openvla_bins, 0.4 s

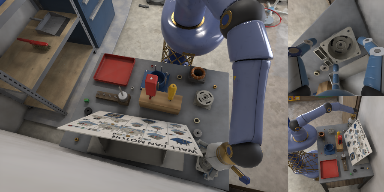R 261 246 592, 6 43 90, -98 17 -2, 111, tips 0 -63 147, 60 35 147, -51 29 146. Base. Camera 688, -5 -43 -90

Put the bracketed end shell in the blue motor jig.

128 128 128 128 128 128 186 128 132 128 128 128 128 130 127 128 128 128 128
